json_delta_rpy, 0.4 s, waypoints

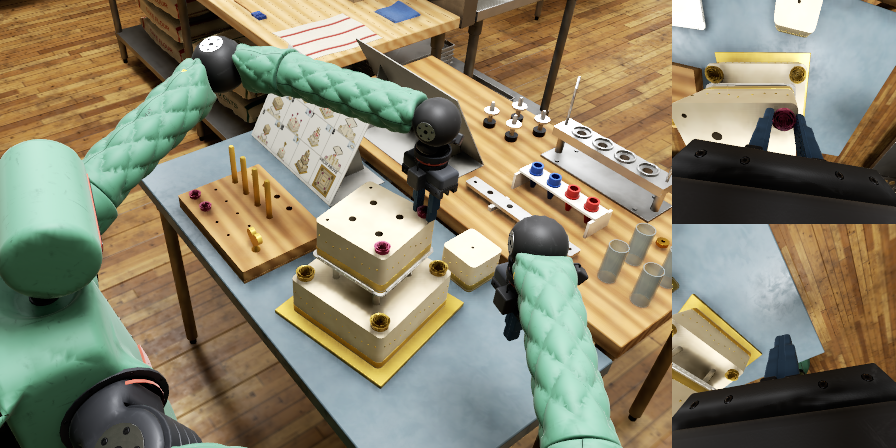R 697 -344 265, 0 0 -100, -26 -97 0, 0. L 766 -38 295, 0 0 -100, -1 -100 0, 29. Base. Camera 16 -749 1151, 45 60 -66, 81 -59 1

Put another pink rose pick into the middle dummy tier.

{"right": {"position": {"x": 0.2, "y": 0.1, "z": -0.1}}, "left": {"position": {"x": 0.6, "y": -0.5, "z": -1.7}, "grip": 0.38}}
